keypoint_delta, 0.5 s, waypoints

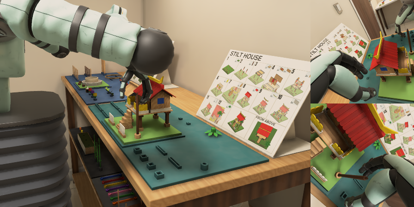R -66 231 852, -22 93 -29, 88 32 36, 54, tips 13 7 105, 20 73 105, 5 73 105. L -87 147 1144, -5 95 -31, -88 10 46, 30, tips 12 -18 105, 18 -61 105, 4 -60 106. Base. Camera 388, 0 28 96, 100 0 0

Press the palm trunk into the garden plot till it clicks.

R500492499496499500504501504t500499500i500500500m500500500 L500500500495500502503499498t500499500i500501500m500500500 B500500500
